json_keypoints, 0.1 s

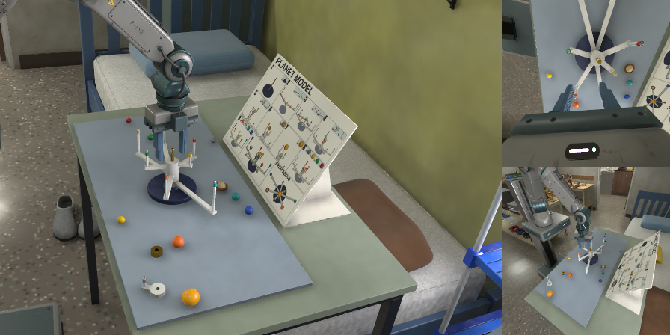R 551 -60 162, -1 0 -100, 96 29 -1, 50. Base. Camera 326 -1138 865, 31 77 -56, 95 -31 9
{"arm": {"points": [551.5, -60.4, 282.2, 517.3, -70.3, 162.4, 584.0, -50.2, 162.0]}, "base": [0.0, 0.0, 0.000]}

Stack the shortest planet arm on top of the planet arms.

{"arm": {"points": [537.6, -111.3, 267.1, 502.5, -105.9, 147.3, 571.4, -115.8, 146.9]}}
